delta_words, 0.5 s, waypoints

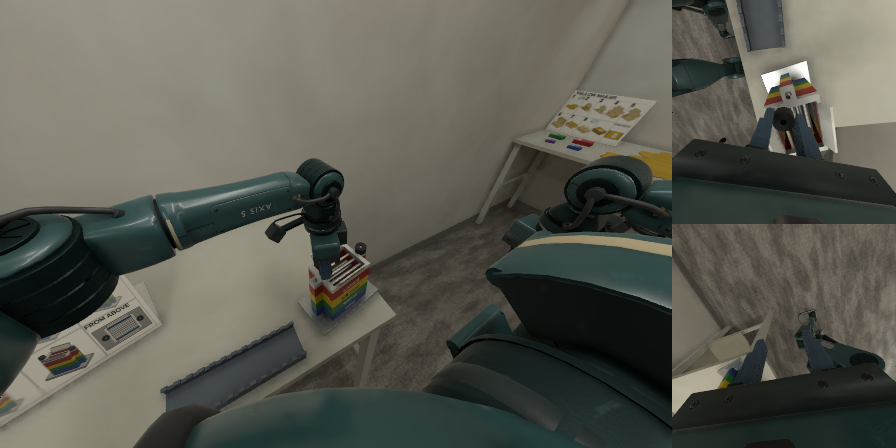R 335 350 244, 0 100 0, 38 0 -92, 50. L -25 385 312, 0 100 0, -18 0 98, 28. Base. Head -32 40. Camera 576, 0 64 77, 100 0 0

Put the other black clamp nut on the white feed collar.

R right 0 L left 13 down 4 near 3 tipright 1 close 5 B500500500
